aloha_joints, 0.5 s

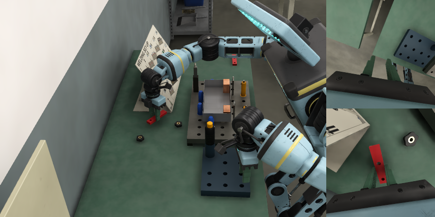R joints 118 20 -103 54 -82 80 -10, 658 -198 45, 0 0 -100, -68 74 0, 23. L joints 132 77 -80 117 105 -110 42, 392 399 236, 1 0 -100, 0 -100 0, 31. Torso joints 406. Base. Camera 636 1288 1165, -1 -81 -59, -100 7 -7
[2.305, 1.350, -1.398, 2.040, 1.826, -1.924, 0.737, 0.29, 2.060, 0.354, -1.796, 0.945, -1.423, 1.403, -0.167, 0.21, 0.406, 0.000, 0.000, 0.000]

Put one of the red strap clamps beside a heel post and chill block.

[2.301, 1.351, -1.401, 2.042, 1.823, -1.921, 0.737, 0.29, 2.208, 0.544, -1.787, 1.327, -1.395, 1.485, -0.271, 0.12, 0.408, 0.000, 0.000, 0.000]
